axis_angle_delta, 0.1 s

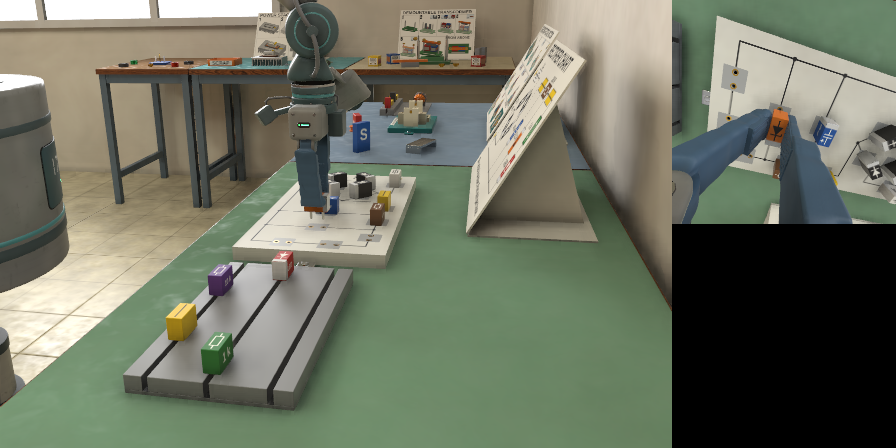R 537 -136 63, 1 1 -100, 54 84 1, 17. Base. Camera 221 -1076 356, 33 89 -32, 94 -35 -2

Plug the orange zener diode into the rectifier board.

position: 0.0 0.1 -1.0; rotation: -0.50 -0.85 -0.15 0.1; gripper: 0.0
base: 0.0 0.0 0.0
